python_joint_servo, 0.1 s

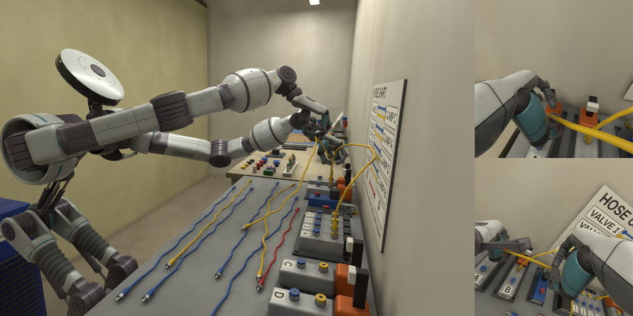R joints 143 -13 -85 37 64 -80 57, 962 258 265, 8 -1 -100, 99 -9 8, 0, tips 24 49 134, 28 67 136, 9 56 79. L joints 105 35 -32 64 39 -77 50, 1041 410 125, 24 -33 -91, -82 -57 -1, 3, tips 25 -40 133, 31 -71 135, 9 -56 80. Torso joints 280. Base. Camera 1028 -891 433, -31 93 -22, 95 32 1
right.servo_j([2.489, -0.231, -1.479, 0.653, 1.117, -1.398, 0.988])
right.gripper.move(0.000)
right.move_thumb(0.024, 0.049, 0.134)
right.move_index(0.028, 0.067, 0.136)
right.move_middle(0.009, 0.056, 0.079)
left.servo_j([1.839, 0.615, -0.562, 1.122, 0.687, -1.339, 0.877])
left.gripper.move(0.003)
left.move_thumb(0.025, -0.040, 0.133)
left.move_index(0.031, -0.071, 0.135)
left.move_middle(0.009, -0.056, 0.080)
torso.move(0.280)
base.move(0.000, 0.000, 0.000)

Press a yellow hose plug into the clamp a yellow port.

right.servo_j([2.489, -0.233, -1.479, 0.650, 1.117, -1.398, 0.989])
right.move_thumb(0.025, 0.057, 0.130)
right.move_index(0.029, 0.059, 0.132)
right.move_middle(0.009, 0.056, 0.078)
left.servo_j([1.840, 0.614, -0.564, 1.116, 0.688, -1.339, 0.872])
left.gripper.move(0.009)
left.move_thumb(0.025, -0.039, 0.133)
left.move_index(0.031, -0.080, 0.136)
left.move_middle(0.009, -0.055, 0.083)
